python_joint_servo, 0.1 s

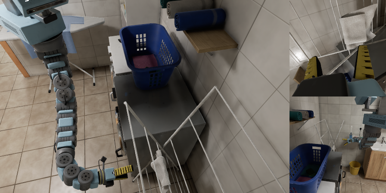R joints 31 17 6 11 80 -31 8, 781 -156 89, 57 76 -31, -23 -21 -95, 92. Torso joints 322. Base. Camera 1006 -329 1041, -39 51 -77, 79 61 1
arm.servo_j([0.542, 0.294, 0.100, 0.197, 1.390, -0.549, 0.144])
arm.gripper.move(0.092)
torso.move(0.322)
base.move(0.000, 0.000, 0.000)

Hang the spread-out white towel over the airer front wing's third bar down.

finish()
